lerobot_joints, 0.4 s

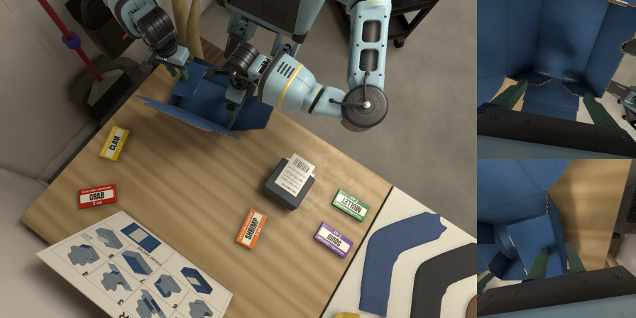R joints 56 36 -56 125 61 -101 67, 347 -122 899, -1 17 -99, 9 -98 -17, 34. L joints 90 30 -96 123 70 -86 9, 330 85 894, 0 0 -100, -100 -9 0, 109. Torso joints 481. Base. Camera 742 265 1766, -27 -10 -96, -48 88 4
{"right_j1.pos": 56.1, "right_j2.pos": 35.9, "right_j3.pos": -56.2, "right_j4.pos": 124.7, "right_j5.pos": 60.6, "right_j6.pos": -100.9, "right_j7.pos": 66.6, "right_grip.pos": 31, "left_j1.pos": 90.0, "left_j2.pos": 30.1, "left_j3.pos": -96.3, "left_j4.pos": 122.7, "left_j5.pos": 70.3, "left_j6.pos": -85.5, "left_j7.pos": 9.2, "left_grip.pos": 99, "t1.pos": 480.5, "forward.pos": 0.0, "left.pos": 0.0, "turn_left.pos": 0.0}

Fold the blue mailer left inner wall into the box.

{"right_j1.pos": 56.3, "right_j2.pos": 35.7, "right_j3.pos": -56.3, "right_j4.pos": 124.6, "right_j5.pos": 60.5, "right_j6.pos": -101.0, "right_j7.pos": 66.7, "right_grip.pos": 31, "left_j1.pos": 88.9, "left_j2.pos": 30.1, "left_j3.pos": -97.4, "left_j4.pos": 121.9, "left_j5.pos": 68.4, "left_j6.pos": -84.8, "left_j7.pos": 8.9, "left_grip.pos": 51, "t1.pos": 480.0, "forward.pos": 0.1, "left.pos": 0.1, "turn_left.pos": 0.0}
